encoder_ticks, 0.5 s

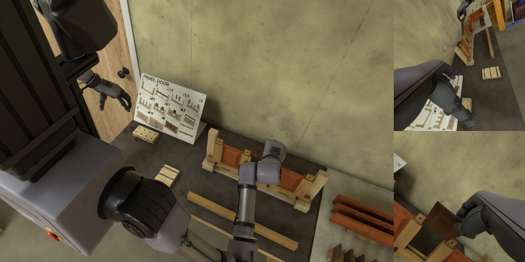R joints -1 41 116 27 -47 16, 551 -411 332, 46 0 -89, 89 10 45, 0, tips 14 39 123, 21 54 124, 5 53 124, -12 43 56, -28 40 51. L joints 22 41 107 -107 96 143, 440 260 374, 0 1 -100, -50 87 1, 96, tips 15 12 123, 26 -105 124, 5 -106 125, -16 -106 122, -40 -102 103. Torso joints 730. Base. Camera -131 -414 1141, 60 29 -74, 45 -89 2
2038,2519,3370,2352,1518,2227,0,14,39,123,21,54,124,5,53,124,-12,43,56,-28,40,51,2293,2514,3267,831,3142,3671,96,15,12,123,26,-105,124,5,-106,125,-16,-106,122,-40,-102,103,730,0,0,2048

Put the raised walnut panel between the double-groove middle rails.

2002,2543,3385,2344,1542,2257,0,18,69,108,20,38,116,5,38,115,-12,43,56,-27,40,50,2293,2514,3267,831,3142,3671,96,15,12,123,26,-105,124,5,-106,125,-16,-106,122,-40,-102,103,730,0,0,2048
